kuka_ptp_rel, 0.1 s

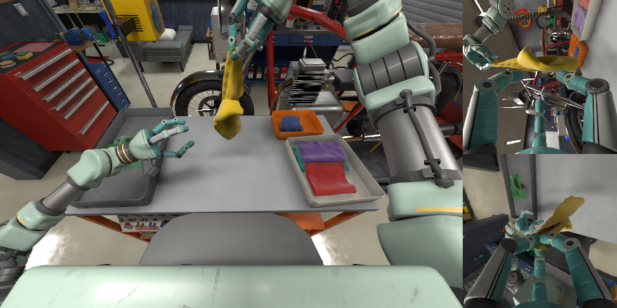R joints 97 16 -44 79 153 -136 -117, 502 -9 1350, -1 55 -84, -48 -74 -47, 1, tips 0 -7 146, 7 3 145, -9 5 146. L joints 13 57 -20 126 137 -28 -35, 440 143 1158, 43 -90 9, -32 -24 -92, 64, tips 0 40 147, 34 -20 147, -34 -20 147. Torso joints 457. Base. Head 0 52. Camera 101 2 1486, 61 0 -79, 0 -100 0

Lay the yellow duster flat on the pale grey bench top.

R: PTP_REL {A1 -0.01, A2 -0.01, A3 0.00, A4 -0.06, A5 -0.01, A6 -0.02, A7 -0.03}
R: GRIP(0.0)
L: PTP_REL {A1 6.36, A2 2.99, A3 -7.93, A4 1.82, A5 -8.35, A6 5.57, A7 4.61}
L: GRIP(66.7)
